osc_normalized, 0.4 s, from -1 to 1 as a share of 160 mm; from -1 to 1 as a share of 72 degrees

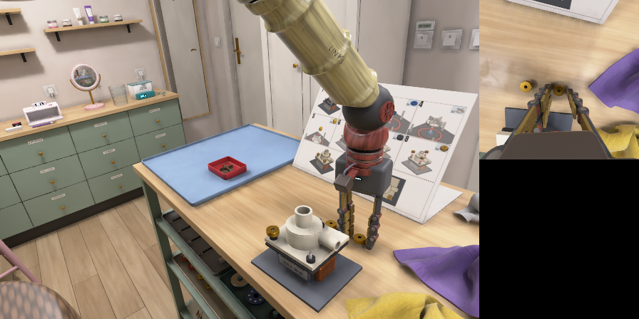R 696 -110 25, 1 0 -100, 17 -99 0, 35. Camera 209 -385 466, 54 73 -42, 77 -63 -11

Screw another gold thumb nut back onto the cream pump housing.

[0.000, 0.000, 0.000, 0.000, 0.000, 0.000, 0.77]
